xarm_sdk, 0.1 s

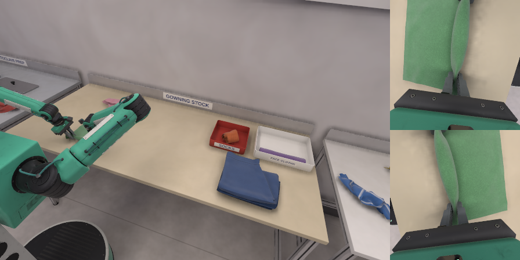R 511 -57 20, 20 22 -95, 98 -2 20, 12. L 509 122 19, 20 -23 -95, -98 3 -21, 11. Base. Camera -243 -822 901, 76 17 -62, 27 -96 7
right.set_servo_cartesian([510.7, -57.4, 19.5, 168.1, -12.8, 91.3])
right.set_gripper_position(96)
left.set_servo_cartesian([508.9, 122.3, 19.1, -167.4, -12.4, -94.4])
left.set_gripper_position(87)
base.move(0.0, 0.0, 0.0)

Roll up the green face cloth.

right.set_servo_cartesian([510.9, -57.7, 20.7, 168.0, -12.7, 91.3])
right.set_gripper_position(51)
left.set_servo_cartesian([508.7, 122.6, 20.2, -167.5, -12.4, -94.4])
left.set_gripper_position(56)
